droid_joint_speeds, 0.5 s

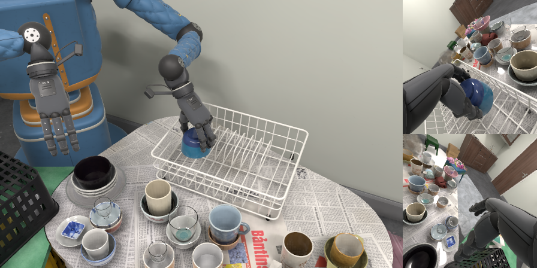R joints 107 8 -89 98 -128 91 -91, 594 51 331, 0 0 -100, 100 0 0, 96, tips 17 -13 122, 29 106 124, 6 107 125, -18 107 121. L joints 28 51 -19 118 22 -83 54, 561 386 176, -2 4 -100, -92 -39 0, 72, tips 17 -3 124, 28 -91 125, 6 -92 125, -13 -42 57. Torso joints 136. Camera 1327 109 900, -71 27 -65, 36 93 0

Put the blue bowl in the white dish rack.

[0.00, 0.00, 0.00, 0.00, 0.00, 0.00, 0.00, 0.00, 0.000, 0.000, 0.000, 0.000, 0.000, 0.000, 0.000, 0.000, 0.000, 0.000, 0.000, 0.000, -0.12, -0.14, -0.10, -0.28, -0.23, 0.33, 0.01, 0.41, 0.003, 0.000, 0.000, 0.000, 0.000, 0.000, 0.000, 0.000, 0.000, 0.000, -0.004, -0.001, 0.000]
